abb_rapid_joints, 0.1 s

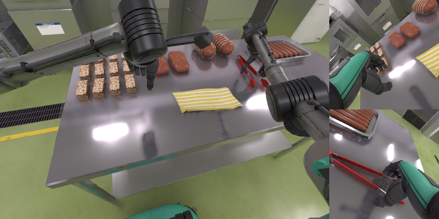R joints 69 35 -16 37 -5 -89 86, 593 -612 33, 11 -3 -99, -25 -97 0, 77, tips 15 1 124, 21 92 126, 4 93 125, -13 94 122, -27 93 108. L joints 91 15 -75 111 42 -102 81, 469 -74 172, 14 -1 -99, -99 5 -14, 42, tips 15 -18 124, 21 -75 126, 4 -75 126, -13 -75 121, -27 -78 110. Torso joints 230. Camera 140 -22 427, 61 -20 -76, -27 -96 4
T_ROB_R: MoveAbsJ [68.8,35.0,-16.2,37.4,-5.5,-89.0,85.8], vmax, fine, tool0;
T_ROB_R: g_MoveTo 77.0;
T_ROB_R: Set_thumb [15.1,0.8,124.3];
T_ROB_R: Set_index [21.0,92.4,125.5];
T_ROB_R: Set_middle [4.0,93.2,124.8];
T_ROB_R: Set_ring [-12.8,93.6,121.7];
T_ROB_R: Set_little [-27.4,92.8,107.9];
T_ROB_L: MoveAbsJ [90.7,14.7,-75.0,111.2,41.8,-101.8,80.9], vmax, fine, tool0;
T_ROB_L: g_MoveTo 41.6;
T_ROB_L: Set_thumb [15.1,-18.4,124.4];
T_ROB_L: Set_index [20.8,-74.9,125.6];
T_ROB_L: Set_middle [4.0,-75.2,125.5];
T_ROB_L: Set_ring [-12.9,-75.3,121.3];
T_ROB_L: Set_little [-27.4,-77.8,109.6];
Set_torso [230.4];

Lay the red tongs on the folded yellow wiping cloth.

T_ROB_R: MoveAbsJ [67.9,34.5,-16.0,36.2,-5.4,-87.0,86.9], vmax, fine, tool0;
T_ROB_R: g_MoveTo 76.5;
T_ROB_R: Set_thumb [15.2,0.0,124.0];
T_ROB_R: Set_middle [3.9,92.8,125.8];
T_ROB_R: Set_ring [-12.8,92.7,122.0];
T_ROB_R: Set_little [-27.7,94.2,107.7];
T_ROB_L: MoveAbsJ [90.7,14.7,-74.9,111.1,41.8,-101.8,80.9], vmax, fine, tool0;
T_ROB_L: g_MoveTo 41.7;
T_ROB_L: Set_thumb [15.2,-17.8,124.2];
T_ROB_L: Set_middle [4.0,-75.3,125.5];
T_ROB_L: Set_little [-27.3,-78.0,109.6];
